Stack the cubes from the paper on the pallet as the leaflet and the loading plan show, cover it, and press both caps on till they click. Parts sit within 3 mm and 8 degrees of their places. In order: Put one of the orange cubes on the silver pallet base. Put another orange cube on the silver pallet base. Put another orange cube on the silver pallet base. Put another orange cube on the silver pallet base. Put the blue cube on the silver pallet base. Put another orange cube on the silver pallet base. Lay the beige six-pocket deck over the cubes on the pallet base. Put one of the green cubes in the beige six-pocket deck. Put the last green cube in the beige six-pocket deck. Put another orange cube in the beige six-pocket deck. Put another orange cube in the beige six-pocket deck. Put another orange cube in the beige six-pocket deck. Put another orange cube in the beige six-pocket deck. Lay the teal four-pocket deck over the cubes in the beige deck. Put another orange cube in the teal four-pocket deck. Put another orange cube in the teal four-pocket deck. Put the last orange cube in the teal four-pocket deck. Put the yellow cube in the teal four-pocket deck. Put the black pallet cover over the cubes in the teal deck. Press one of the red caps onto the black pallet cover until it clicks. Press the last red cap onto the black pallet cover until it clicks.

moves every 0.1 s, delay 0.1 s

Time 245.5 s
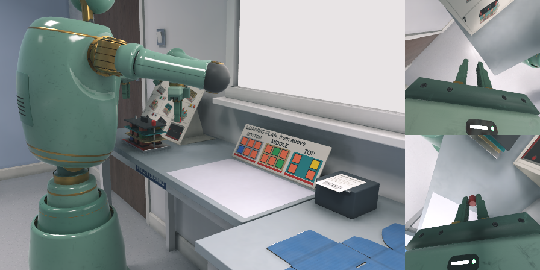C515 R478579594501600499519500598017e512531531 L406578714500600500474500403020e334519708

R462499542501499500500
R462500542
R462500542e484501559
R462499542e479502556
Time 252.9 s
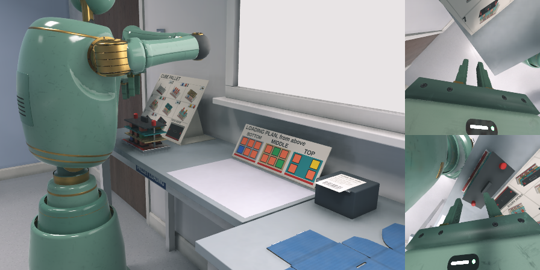C515 R435558620500600500517500599050e498510585 L406578714500600500474500403020e334519708

done
